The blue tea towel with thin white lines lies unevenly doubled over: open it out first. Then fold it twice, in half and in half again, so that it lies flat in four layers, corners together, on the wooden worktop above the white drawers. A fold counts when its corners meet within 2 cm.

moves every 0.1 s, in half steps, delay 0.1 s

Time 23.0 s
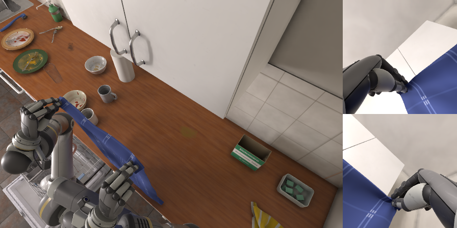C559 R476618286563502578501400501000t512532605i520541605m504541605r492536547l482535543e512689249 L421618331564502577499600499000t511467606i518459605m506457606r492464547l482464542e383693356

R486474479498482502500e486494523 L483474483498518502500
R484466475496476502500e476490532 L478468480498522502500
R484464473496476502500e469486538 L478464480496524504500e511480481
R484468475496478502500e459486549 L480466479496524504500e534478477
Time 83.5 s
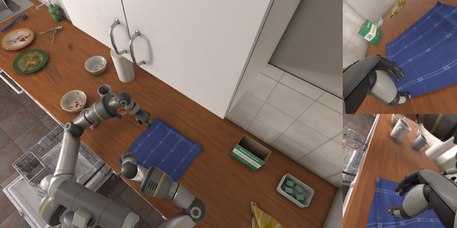C559 R442761334500600500461500592029t513518605i520559606m505560605r492534555l482533550e520731275 L460759388501600501410500543028t512481604i520440605m505440605r492466555l482467550e372741373

R487514513500486500500 L525516518498508500500
R481518517500480500500 L532518524498512500500
R477520520500478500500 L536520529500516500500
R476522522500476500500 L540522531500516502500
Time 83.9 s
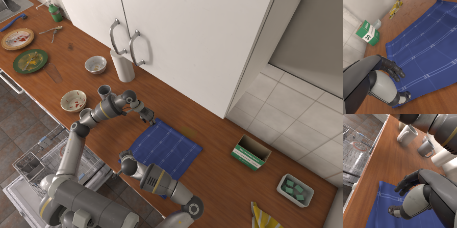C559 R438764337500600500450500586029t513518605i520559606m505560605r492534555l482533550e518733278 L466762392501600500413501550028t512481604i520440605m505440605r492466555l482467550e379742373

R478522522500476500500 L540522531500514502500
R479520520500478502500 L538520529502514500500
R481516515500482502500 L530516524502512500500
R485512513500484500500 L523512518500510500500
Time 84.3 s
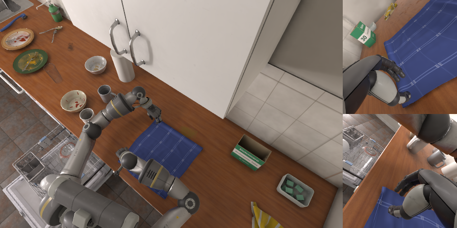C559 R433769341500600500436500576029t513518605i520559606m505560605r492534555l482533550e515738282 L474767399500600500420500560028t512481604i520440605m505440605r492466555l482467550e395742371

R489510509500488500500 L517508513500506500500
R492508505500494500500 L513506509500504500500
hold
hold
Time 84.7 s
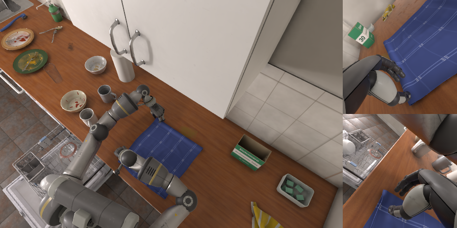C559 R431770343500600500430500571029t513518605i520559606m505560605r492534555l482533550e513740285 L478769402500600499423500563028t512481604i520440605m505440605r492466555l482467550e405740368

R500500502
L500502500
R500500500
hold
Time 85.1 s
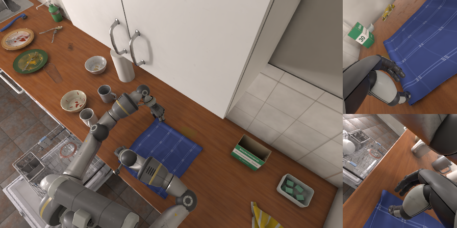C559 R431770343500600500430500572029t513518605i520559606m505560605r492534555l482533550e513740285 L477769402500600499423500563028t512481604i520440605m505440605r492466555l482467550e406740368

R500504498 L500506500
R500514500500498500500 L500518500
R500522500 L498528500502500500500
R500526500 L496530500
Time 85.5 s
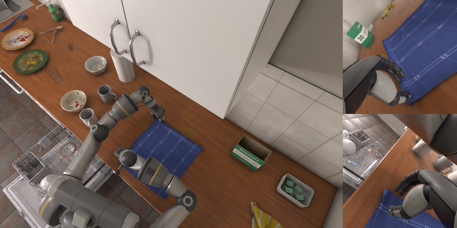C559 R431772343500600500430500571029t513518605i520559606m505560605r492534555l482533550e513741285 L477772401500600500423500563028t512481604i520440605m505440605r492466555l482467550e405741368

R498522498 L498526498
R498514500 L500518498
R500508500 L500512500
L498506500
